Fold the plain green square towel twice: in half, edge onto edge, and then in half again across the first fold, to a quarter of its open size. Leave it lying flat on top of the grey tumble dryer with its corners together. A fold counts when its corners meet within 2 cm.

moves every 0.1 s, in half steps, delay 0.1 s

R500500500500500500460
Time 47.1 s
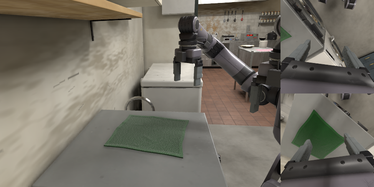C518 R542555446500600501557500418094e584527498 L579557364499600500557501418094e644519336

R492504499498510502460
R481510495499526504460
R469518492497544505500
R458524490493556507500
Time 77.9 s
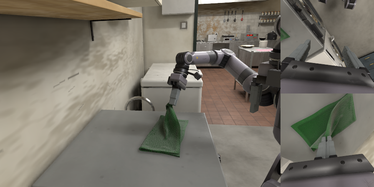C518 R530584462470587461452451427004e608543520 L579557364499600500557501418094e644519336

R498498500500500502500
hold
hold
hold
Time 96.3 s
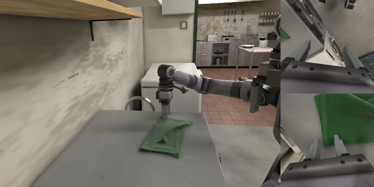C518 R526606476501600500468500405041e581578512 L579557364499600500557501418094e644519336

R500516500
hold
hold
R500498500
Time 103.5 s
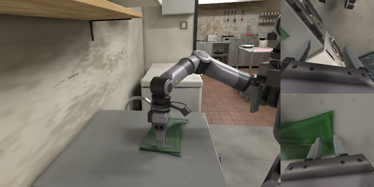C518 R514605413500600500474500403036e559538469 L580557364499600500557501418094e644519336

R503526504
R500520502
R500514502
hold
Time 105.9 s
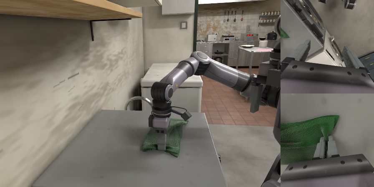C518 R514608414500600499475499403011e559539469 L580557364499600500557501418094e644519336

R500510500502500500497
R500510502500500498497
R500510502500500498497
R500510502500500500497
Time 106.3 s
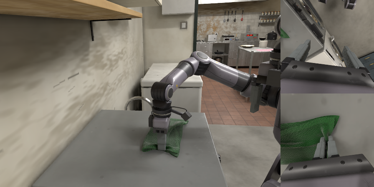C518 R514608414500600500475500403011e559539469 L580557364499600500557501418094e644519336

R500510502502500500497
R500508502502500498522
R500502502
R500494502
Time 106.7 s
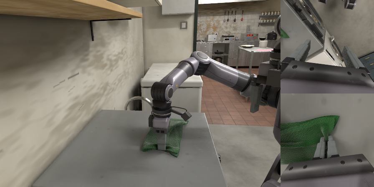C518 R515608414501600500475500403010e559539469 L580557364499600500557501418094e644519336

R500494500
R500496500
R500482502
R503464506
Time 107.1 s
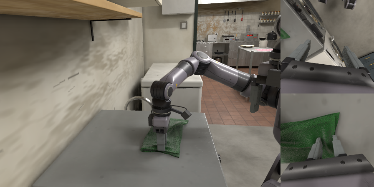C518 R515607414501600500475501403032e559539469 L579557364499600500557501418094e644519336

R516456528
R532458556
R543470573
R548480578
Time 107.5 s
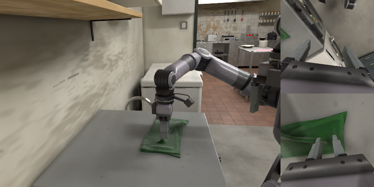C518 R521597424500600500475500403033e565536481 L580557364499600500557501418094e644519336

R548490580
R548494582e535552590
R548498582
R548500582
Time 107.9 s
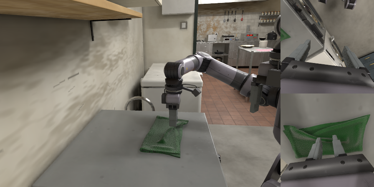C518 R531595442500600500475500403033e573547501 L579557364499600500557501418094e644519336

R548502582
R548504578
R534508554502498498500
R521506531e514544512 Le502500500
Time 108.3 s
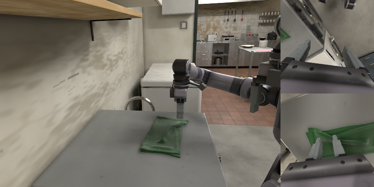C518 R540595457500600499475499403033e579569511 L579557364499600500557501418094e644519336

R513504522502500498500e514516512
R514506524e520508515 Le500498498
R512506525e520504515 Le500502498
R511504521e518506516
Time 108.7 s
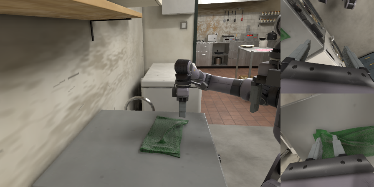C518 R543596461501600500475500403033e581571513 L580557364499600500557501418094e644518336

R511504521e518508514
R516510526e527512518
R519516532e533514519
R513512522
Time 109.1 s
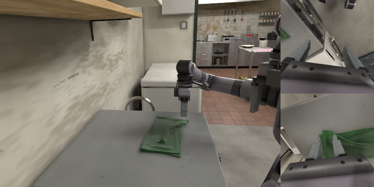C518 R546598467501600500475500403033e588574517 L580557364499600500557501418094e644519336

R505504507
hold
hold
R499520496
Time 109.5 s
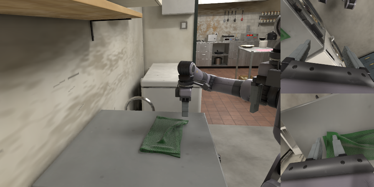C518 R547599468501600500475500403033e589575518 L580557364499600500557501418094e644519336

R499538492
R499538494e504516499
R499528496
R500514498
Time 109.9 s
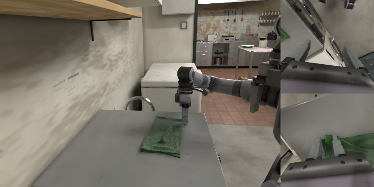C518 R547606467501600500475500403033e590577518 L579557364499600500557501418094e644519336

hold
hold
R500500500500500500494
hold
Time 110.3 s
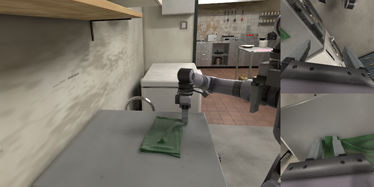C518 R547607467501600500475500403033e591577518 L580557364499600500557501418094e644519336

hold
hold
hold
R500500500500500500494
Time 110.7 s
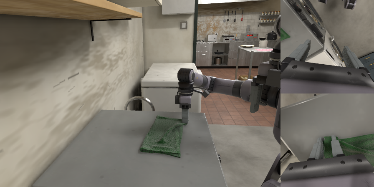C518 R547607467501600500475500403027e591577518 L580557364499600500557501418094e644519336

hold
R500500500500500500494
hold
R500502500500500500495
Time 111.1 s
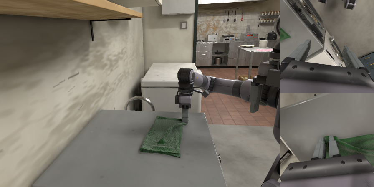C518 R547607467501600500475500403015e591577518 L579557364499600500557501418094e644519336

hold
R500500500500500500497
hold
R500500500500500500497
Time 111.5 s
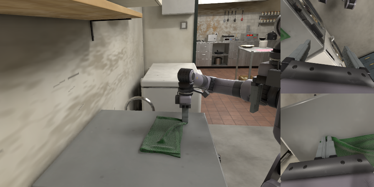C518 R547607467501600500475500403004e591577518 L580557364499600500557501418094e644519336

hold
hold
hold
hold
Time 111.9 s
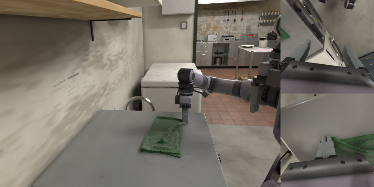C518 R547607467501600500475500403003e591577518 L580557364499600500557501418094e644519336

R499494504500500500504
R496488511
R492490517
R490496518e500512498
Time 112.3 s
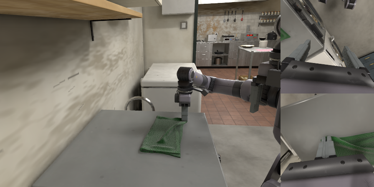C518 R546605469501600500475500403003e591578518 L580557364499600500557501418094e644519336

R490504516
R494508511
R497506507
hold
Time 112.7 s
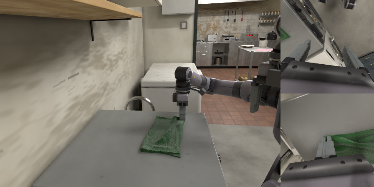C518 R545606472501600500475500403003e591580518 L580557364499600500557501418094e644519336

hold
hold
R500500500500500500533
hold
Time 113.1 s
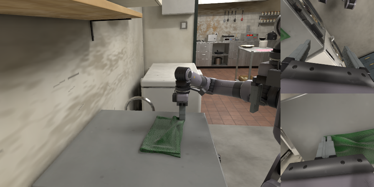C518 R545606472501600500475500403003e591580518 L579557364499600500557501418094e644519336

hold
hold
hold
hold
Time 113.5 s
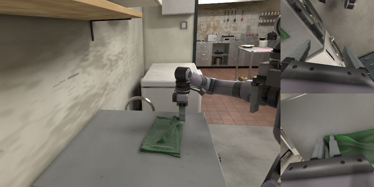C518 R545606472501600500475500403032e591580518 L579557364499600500557501418094e644519336

hold
hold
hold
hold
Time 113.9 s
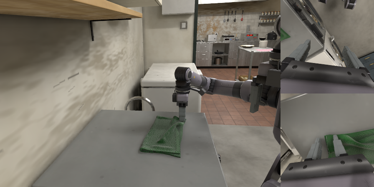C518 R545606472501600500475500403036e591580518 L579557364499600500557501418094e644519336

R500492498
R502474498
R501458494e490472499
R504450483e486456498
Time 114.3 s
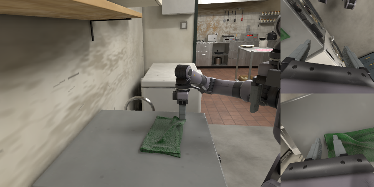C518 R545601471501600500475500403036e590577518 L579557364499600500557501418094e644519336

R503464477500500500500e485466496
R500484488
hold
R500500500
